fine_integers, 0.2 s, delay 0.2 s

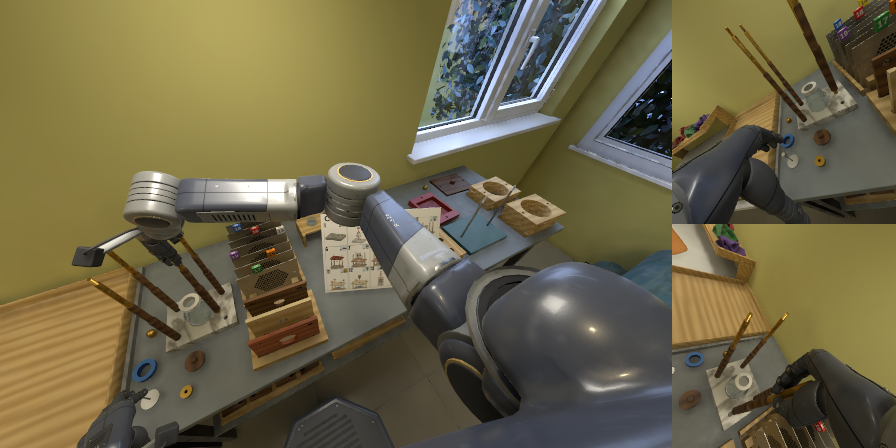R 533 168 362, -1 0 -100, 83 56 -1, 3, tips 15 36 124, 24 51 125, 6 55 125, -10 43 55, -22 42 51. L 298 297 175, 12 3 -99, -95 -28 -13, 96, tips 15 12 123, 21 -106 124, 4 -106 125, -13 -107 122, -28 -104 102. Base. Head -26 46. Camera 106 -34 783, 63 -30 -72, -44 -90 0
53254,16806,36188,-14701,-27661,68,268,1529,3571,12371,2413,5145,12498,600,5532,12490,-979,4322,5550,-2202,4157,5083,29778,29723,17500,-24343,18156,-1209,9600,1504,1200,12308,2111,-10567,12423,400,-10621,12530,-1255,-10688,12155,-2816,-10438,10222,0,0,0,-4502,7984

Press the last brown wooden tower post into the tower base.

53337,17077,33385,-14618,-27736,-39,0,1444,4443,12081,2377,5034,12460,564,4839,12125,-988,4341,5518,-2168,4158,5088,29765,29684,17513,-24339,18156,-1206,9600,1502,1199,12308,2111,-10567,12423,400,-10621,12530,-1256,-10690,12155,-2816,-10437,10222,2,7,-2,-4492,7983
